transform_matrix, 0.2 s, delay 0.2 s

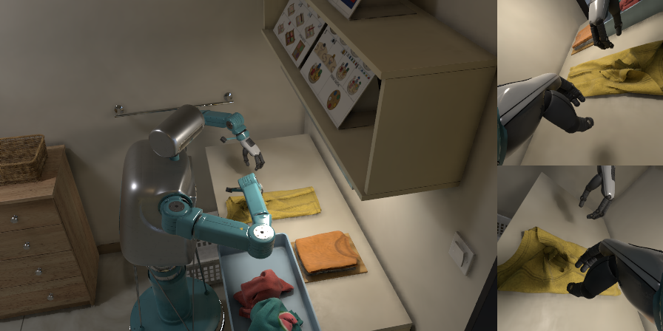R 416 10 93, 0 0 -100, 48 88 0, 35, tips 15 22 124, 21 72 125, 4 72 125. L 447 241 120, 0 0 -100, -69 72 0, 37, tips 15 -21 124, 21 -73 125, 4 -73 125. Base. Camera 183 -1419 1378, 12 79 -60, 99 -17 -3
right matrix: -0.878 0.479 0.002 0.416 0.479 0.878 0.002 0.010 -0.001 0.003 -1.000 0.093; gripper: 0.035; thumb: 0.015 0.022 0.124; index: 0.021 0.072 0.125; middle: 0.004 0.072 0.125
left matrix: -0.723 -0.690 0.003 0.447 -0.690 0.723 0.002 0.241 -0.004 -0.001 -1.000 0.120; gripper: 0.037; thumb: 0.015 -0.021 0.124; index: 0.021 -0.073 0.125; middle: 0.004 -0.073 0.125
base: 0.000 0.000 0.000

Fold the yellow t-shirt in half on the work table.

right matrix: -0.769 0.640 0.000 0.411 0.640 0.769 -0.002 -0.021 -0.001 -0.001 -1.000 0.118; gripper: 0.038; thumb: 0.015 0.021 0.124; index: 0.021 0.073 0.125; middle: 0.004 0.073 0.125
left matrix: -0.737 -0.676 0.002 0.418 -0.676 0.737 0.002 0.228 -0.003 0.000 -1.000 0.121
